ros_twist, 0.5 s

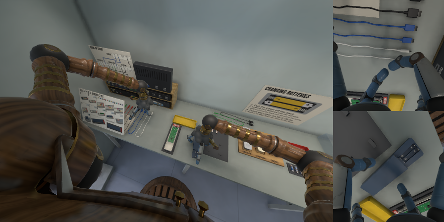R 494 -83 45, 0 0 -100, -11 99 0, 85, tips 0 -56 179, 146 0 157, 0 48 179, -140 0 163. L 594 382 78, -1 0 -100, 64 77 -1, 7, tips 0 13 163, 146 0 158, 0 -13 163, -146 0 158. Base. Head 20 52. Camera 108 27 838, 58 21 -79, 34 -94 0

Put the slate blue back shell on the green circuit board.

right_twist: {linear: {x: 0.000, y: -0.001, z: -0.003}, angular: {x: 0.00, y: 0.00, z: 0.00}}
right_gripper: {position: 0.070}
right_thumb: {thumb_x: 0.000, thumb_y: 0.009, thumb_z: -0.003}
right_index: {index_x: -0.003, index_y: 0.000, index_z: 0.002}
right_middle: {middle_x: 0.000, middle_y: -0.012, middle_z: -0.003}
right_ring: {ring_x: 0.001, ring_y: 0.000, ring_z: 0.001}
left_twist: {linear: {x: 0.000, y: 0.001, z: -0.001}, angular: {x: 0.00, y: 0.00, z: 0.00}}
left_gripper: {position: 0.007}
left_thumb: {thumb_x: 0.000, thumb_y: 0.000, thumb_z: 0.000}
left_index: {index_x: 0.000, index_y: 0.000, index_z: 0.000}
left_middle: {middle_x: 0.000, middle_y: 0.000, middle_z: 0.000}
left_ring: {ring_x: 0.000, ring_y: 0.000, ring_z: 0.000}
cmd_vel: {linear: {x: 0.000, y: 0.000}, angular: {z: 0.000}}
head: {pan: 0.00, tilt: 0.00}
